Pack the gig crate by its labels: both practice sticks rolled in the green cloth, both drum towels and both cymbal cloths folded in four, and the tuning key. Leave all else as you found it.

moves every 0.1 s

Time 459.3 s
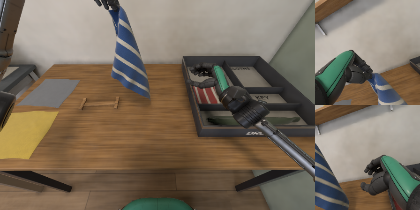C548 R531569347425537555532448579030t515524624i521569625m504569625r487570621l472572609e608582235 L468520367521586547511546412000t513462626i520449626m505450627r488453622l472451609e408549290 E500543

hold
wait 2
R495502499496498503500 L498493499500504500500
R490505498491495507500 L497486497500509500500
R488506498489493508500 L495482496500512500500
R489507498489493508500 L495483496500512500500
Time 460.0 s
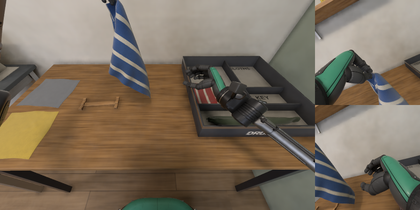C548 R527571346420536547531458585030t515524624i521569625m504569625r487570621l472572609e610580237 L467515366525586545502546411000t513462626i520449626m505450627r488453622l472451609e407548289 E500543

R489507497490493509500 L496483497500512500500
R489507497490493509500 L496482497500513500500
R489507497491493509500 L497483497500513500500
R489507497492492509500 L496485497500513500500
R489508497492492509500 L497486496500512500500
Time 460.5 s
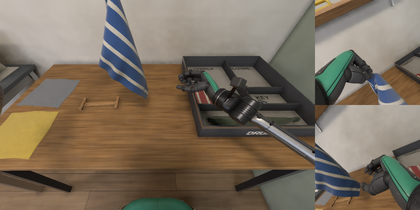C548 R521574344410529531525477594030t515524624i521569625m504569625r487570621l472572609e613575242 L465507364534586538483546413000t513462626i520449626m505450627r488453622l472451609e406544290 E500543

R489508497493493509500 L497485496500512499500
R489508498494493509500 L497485497500513499500
R488508497494493509500 L497486497500513500500
R488507498494493508500 L497487497500513500500
R488507498495493508500 L498488497500513500500
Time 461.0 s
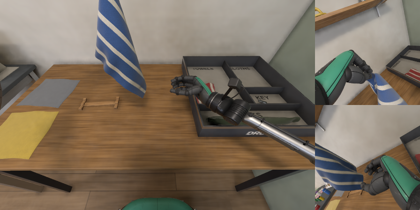C548 R514578342403516516515492599030t515524624i521569625m504569625r487570621l472572609e613572247 L464500362543586528462545419000t512462626i520450626m505450627r488453622l472451609e407541291 E500543

R488506499496493509500 L498487498500513500500
R487507499496493509500 L498488498500512500500m499509495
R487507498496493509500 L498488497500512500500
R488507498497493509500 L498489497500513500500
R488507498497493509500 L499488497500513500500
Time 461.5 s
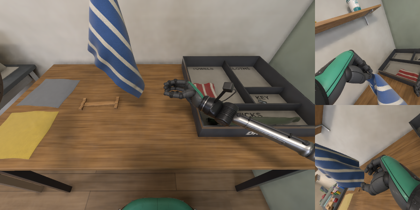C548 R508581341400500503503499600030t515524624i521569625m504569625r487570621l472572609e612570254 L463494360548586518445545430000t511461625i520450626m502451626r488453622l472451609e410535293 E500543

R487507499498494509500 L499489497500513500500
R487507500498494508500 L499490498500513500500
R487507499498494508500 L499490498500514500500
R488506499498494508500 L499490498500514500500
R487506499499494509500 L499490497500513500500
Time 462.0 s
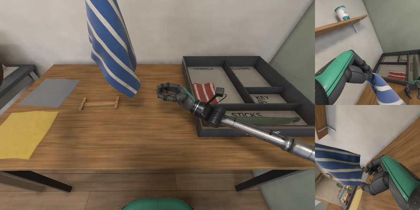C548 R502584340401485493492503600030t515524624i521569625m504569625r487570621l472572609e607571261 L463489359551586506430545445000t511461625i520450626m502451626r488453622l472451609e416527295 E500543

R487506500499494509500 L499490497500513500500
R487506500499495508500 L500490498500513500500
R486507500500495508500 L500491498500513500500
R486506499500495508500 L500492497500513500500
R486506499500495508500 L499493498500514500500
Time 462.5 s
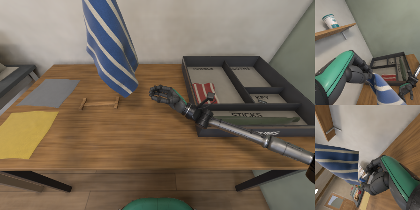C548 R496586340405473484483501599030t515524624i521569625m504569625r487570621l472572609e600575267 L463485357551586494419546462000t511461625i520450626m502451626r488453622l472451609e422515295 E500543

R500500500500500500500 L500500500500499500500
hold
hold
hold
hold
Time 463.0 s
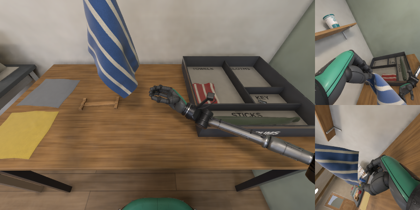C548 R496586340405472484483501599030t515524624i521569625m504569625r487570621l472572609e600575267 L463485357551586496421546459000t511461625i520450626m502451626r488453622l472451609e422515295 E500543

hold
hold
hold
hold
hold
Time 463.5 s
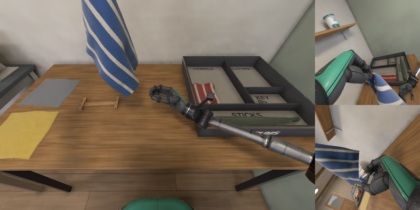C548 R496586340405472484483501599030t515524624i521569625m504569625r487570621l472572609e600575266 L463485357551586496421546459000t511461625i520450626m502451626r488453622l472451609e422515295 E500543

hold
hold
hold
hold
hold
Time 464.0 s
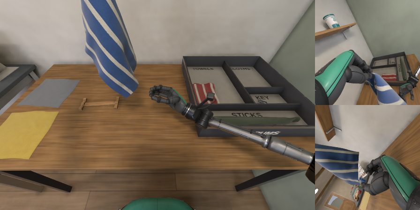C548 R496586340405473484483501599030t515524624i521569625m504569625r487570621l472572609e600575266 L463485357551586496421546459000t511461625i520450626m502451626r488453622l472451609e422515295 E500543

hold
hold
hold
hold
hold
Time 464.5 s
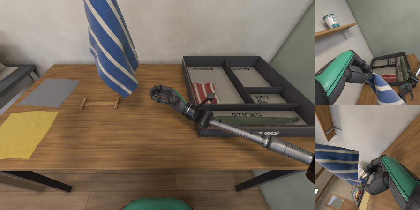C548 R496586340405473484483501599030t515524624i521569625m504569625r487570621l472572609e600575266 L463485357551586496421546459000t511461625i520450626m502451626r488453622l472451609e422515295 E500543

hold
hold
hold
hold
hold
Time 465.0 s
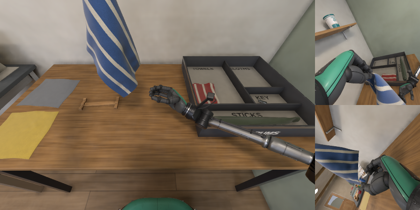C548 R496586340405473484483501599030t515524624i521569625m504569625r487570621l472572609e600575266 L463485357551586496421546459000t511461625i520450626m502451626r488453622l472451609e422515295 E500543

hold
hold
hold
hold
hold
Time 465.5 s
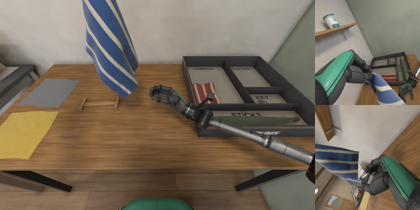C548 R496586340405473484483501599030t515524624i521569625m504569625r487570621l472572609e600575266 L463485357551586496421546459000t511461625i520450626m502451626r488453622l472451609e422515295 E500543

hold
hold
hold
hold
hold
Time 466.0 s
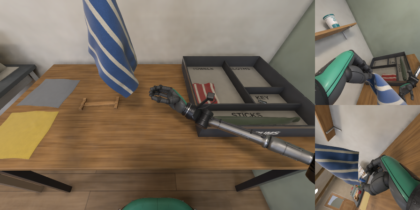C548 R496586340405473484483501599030t515524624i521569625m504569625r487570621l472572609e600575266 L463485357551586496421546459000t511461625i520450626m502451626r488453622l472451609e422515295 E500543

hold
hold
hold
hold
hold
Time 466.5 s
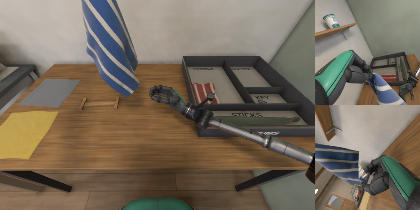C548 R496586340405473484483501599030t515524624i521569625m504569625r487570621l472572609e600575266 L463485357551586496421546459000t511461625i520450626m502451626r488453622l472451609e422515295 E500543

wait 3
R495498500496501502500
R489497499492503504500
R484496498489503504500
R484498497489503503500
R484499498489503502500
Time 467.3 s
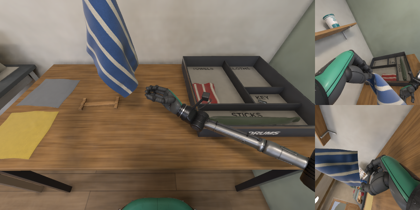C548 R490585340406467492487513598030t515524624i521569625m504569625r487570621l472572609e598579265 L463485357551586496421545459000t511461625i520450626m502451626r488453622l472451609e422515295 E500543

R485501498489503501500
R485501497489502500500
R486501497489502499500
R484500497491501498500
R484500498494501498500
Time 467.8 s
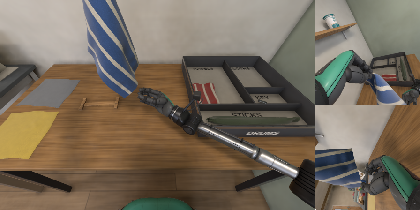C548 R484585339406466501490529595030t515524624i521569625m504569625r487570621l472572609e593586261 L463485357551586496421545459000t511461625i520450626m502451626r488453622l472451609e422515295 E500543

R483500499 Lt506473489
R483499500
R482496501
R482494501
R482492500
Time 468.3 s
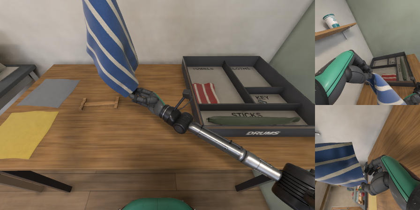C548 R474584339406467503491533594030t515524624i521569625m504569625r487570621l472572609e585591261 L463485357551586496421545459000t511461625i520450626m502451626r488453622l472451609e422515295 E500543

R483491500
R489494500
hold
hold
hold
hold
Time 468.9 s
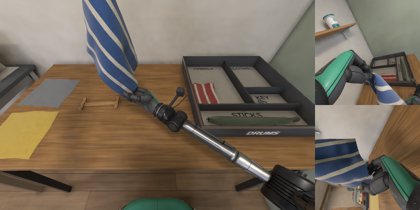C548 R469582340406467503491533594030t515524624i521569625m504569625r487570621l472572609e580593260 L463485357551586496421545459000t511461625i520450626m502451626r488453622l472451609e422515295 E500543

hold
hold
hold
hold
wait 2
Rt500503500i500497500m500497500r500497500l500497500
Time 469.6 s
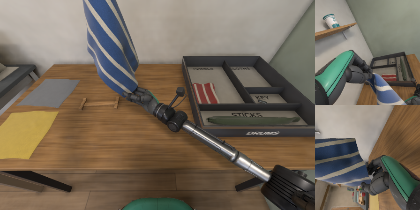C548 R469582340406467503491533594030t515524624i521569625m504569625r487570621l472572609e580593260 L463485357551586496421545459000t511461625i520450626m502451626r488453622l472451609e422515295 E500543

Rt500505500i500495500m500495500r500495500l500495500
Rt500505500i500495500m500495500l500494500
Rt500504500i500495500m500495500r500495500l501494500
Rt500504500i500495500m500495500r500495500l501494500
Rt500504500i500495500m500495500r500495500l500494500
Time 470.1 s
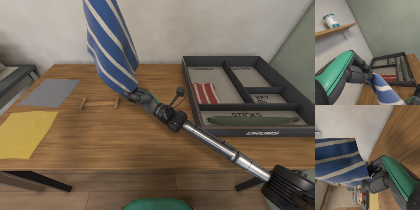C548 R469582340406467503491533594016t515531624i521562626m504562626r487562621l473563610e580593260 L463485357551586496421545459000t511461625i520450626m502451626r488453622l472451609e422515295 E500543

Rt500504500i500495500m500494500r500495500l500494500
Rt500504500i500495500m500494500r500495500l500494500
Rt500504500i500494500m500494500r500495500l500494500
Rt500504500i500494500m500494500r500495500
Rt500504500i500494499m500494499r500495500l500495500
